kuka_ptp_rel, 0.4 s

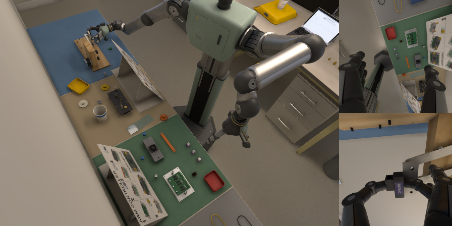R joints -17 48 -7 18 59 52 15, 276 -841 995, 94 -33 0, 33 94 0, 30, tips 0 -26 129, 23 78 145, 0 22 130, -23 79 145. L joints 144 35 -144 85 -78 43 -96, 559 363 1327, 0 0 -100, 77 -63 0, 126, tips 0 76 145, 23 -74 147, 0 -74 147, -23 -74 147. Torso joints 899. Base. Camera 1072 377 2160, -47 -27 -84, -60 79 8

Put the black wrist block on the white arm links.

R: PTP_REL {A1 0.65, A2 -0.02, A3 1.30, A4 -0.30, A5 -1.82, A6 1.85, A7 -1.56}
R: GRIP(14.8)
